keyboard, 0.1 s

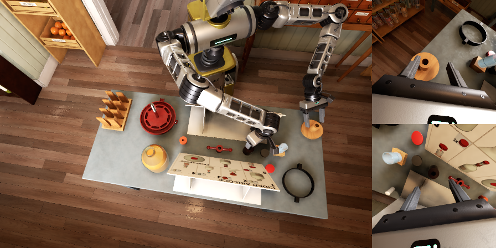R 245 903 282, 0 100 0, -83 0 -55, 72. L 563 989 399, 23 68 -69, -95 0 -31, 66. Base. Camera 1922, -6 92 38, 100 7 0

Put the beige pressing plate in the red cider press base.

R> d1 f16 L> d3 f1 w1 q2
